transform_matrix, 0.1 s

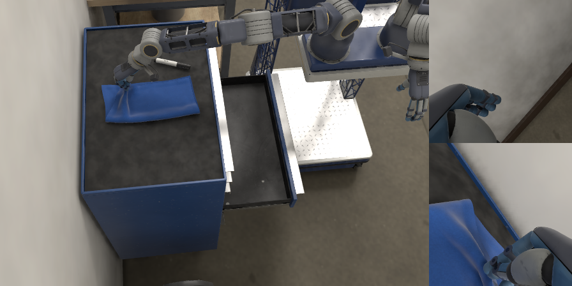R 328 -882 439, 0 -1 -100, 11 -99 1, 0, tips 12 42 104, 18 40 105, 5 45 108, -11 38 102. L 617 -74 663, 0 0 -100, -100 0 0, 81, tips 13 10 103, 18 -89 104, 3 -89 105, -11 -90 102. Camera 1254 -731 1745, -46 8 -88, 12 99 3
right matrix: 0.994 0.107 -0.003 0.328 0.106 -0.994 -0.009 -0.882 -0.004 0.009 -1.000 0.439; gripper: 0.000; thumb: 0.012 0.042 0.104; index: 0.018 0.040 0.105; middle: 0.005 0.045 0.108; ring: -0.011 0.038 0.102
left matrix: 0.000 -1.000 -0.002 0.617 -1.000 0.000 0.001 -0.074 -0.001 0.002 -1.000 0.663; gripper: 0.081; thumb: 0.013 0.010 0.103; index: 0.018 -0.089 0.104; middle: 0.003 -0.089 0.105; ring: -0.011 -0.090 0.102

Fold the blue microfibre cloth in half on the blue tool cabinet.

right matrix: 0.994 0.106 0.000 0.327 0.106 -0.994 -0.002 -0.872 0.000 0.002 -1.000 0.445; thumb: 0.016 0.062 0.094; index: 0.016 0.028 0.099; middle: 0.004 0.033 0.102
left matrix: 0.000 -1.000 -0.001 0.617 -1.000 0.000 0.000 -0.073 0.000 0.001 -1.000 0.663
